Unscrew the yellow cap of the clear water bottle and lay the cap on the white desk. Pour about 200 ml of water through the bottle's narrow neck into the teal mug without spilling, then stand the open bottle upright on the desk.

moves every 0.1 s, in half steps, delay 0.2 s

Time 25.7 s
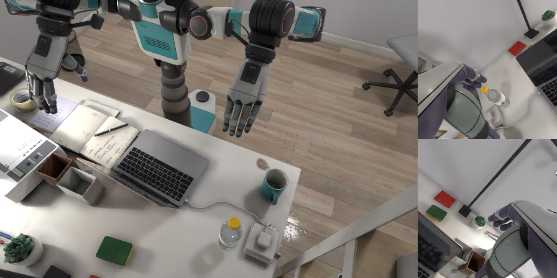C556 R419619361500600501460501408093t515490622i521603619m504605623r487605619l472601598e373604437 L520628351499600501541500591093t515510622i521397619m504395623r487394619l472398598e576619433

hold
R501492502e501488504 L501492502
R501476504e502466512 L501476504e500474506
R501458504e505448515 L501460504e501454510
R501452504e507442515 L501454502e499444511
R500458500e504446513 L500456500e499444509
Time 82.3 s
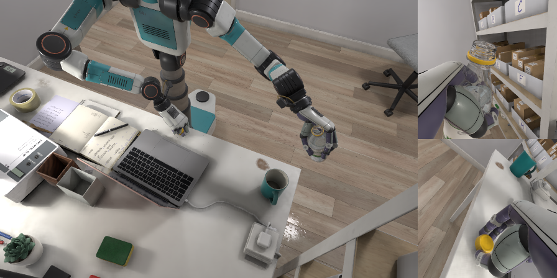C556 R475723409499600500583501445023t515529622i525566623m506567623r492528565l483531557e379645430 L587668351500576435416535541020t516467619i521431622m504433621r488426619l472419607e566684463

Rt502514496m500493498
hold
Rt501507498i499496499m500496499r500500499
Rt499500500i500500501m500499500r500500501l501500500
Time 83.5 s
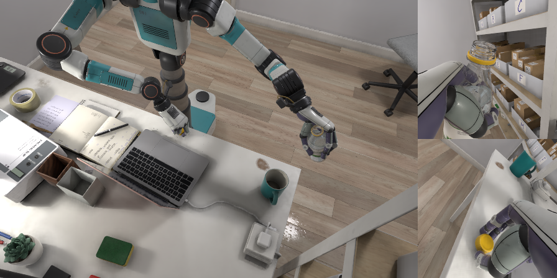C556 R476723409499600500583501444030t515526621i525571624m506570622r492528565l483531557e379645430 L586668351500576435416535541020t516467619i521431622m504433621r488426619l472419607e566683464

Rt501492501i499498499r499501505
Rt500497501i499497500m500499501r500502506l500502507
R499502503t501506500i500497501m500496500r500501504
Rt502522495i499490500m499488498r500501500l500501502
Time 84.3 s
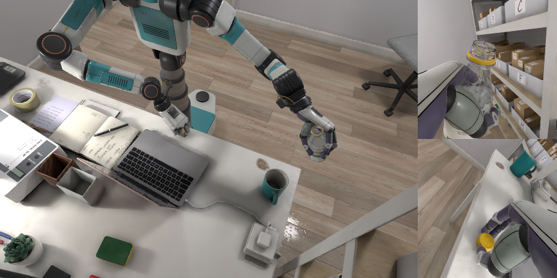C556 R476723409499600500583501445023t517534618i523572623m505573621r491531575l482531566e379645430 L586668351500576435416535541020t516467619i521431622m504433621r488426619l472419607e566683464

R496484501t499503500i500494499m501495499r500499496 L501510502504500494500
R498458501t498496501i499500500m501500500r500499496l500499496 L501522504507500489500
R501428504t499492502i500504501m500503501r500499496l500499496 L502532506509500482500
R506408498499502498500r500500497l500500501 L502540506510500480500e501502516
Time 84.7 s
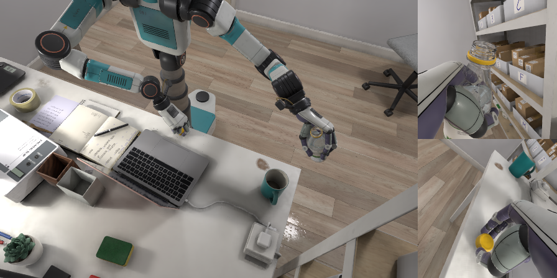C556 R475722409499600500583501444024t516532620i524570622m506572622r492530571l484531562e379644430 L587670351502577436416536541020t516467619i521431622m504433621r488426619l472419607e566683464

R513402487498504494500t500492501i500504500m500503501r500501502l500501505 L501544504512498479500
R525406473496506493500t500496501i501500500m500499501r500501505l499501508 L501542502512498479500
R538414457492508490500t500495500i500502500m500502500r500501504 L501540502512500479500
R546420449492508488500r500501503l499500503 L501540502513500481500e501498508
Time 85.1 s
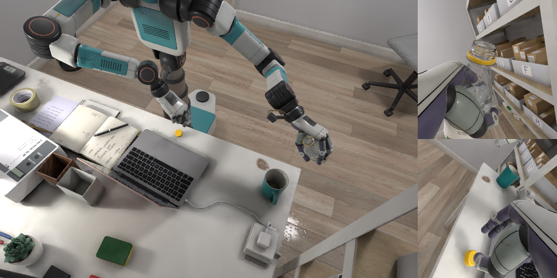C556 R477701407502600499582498443037t515523622i523574623m506575623r492530570l483531562e377631429 L588679352515580442423546544020t516467619i521431622m504433621r488426619l472419607e566684467

R548426443489510487500r500501503l500501502 L501540502511500482500
R551428445489512485500l500501502 L501540502510500480500
R553430444489512485500r499501503l500501505e530522490 L503540501512500479500
R553428444489510487500e532548489 L502536499512500479500e502500499
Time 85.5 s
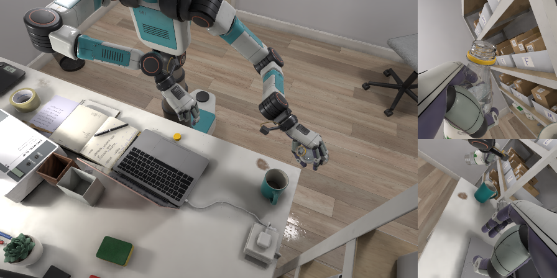C556 R488684395510599491577486437042t515519622i523576623m506576623r492531575l482532566e383624427 L588689352527581448430553548020t516467619i521431622m504433621r488426619l472419607e565685468

R549428445489510487500l500501502 L501536502512500479500
R547428446489512485500l500500501 L501534504512500479500
R546428449489512485500e542478492 L501530504510500480500
R546430449489512485500 L503526501510500480500t500476491r499502499l501504501
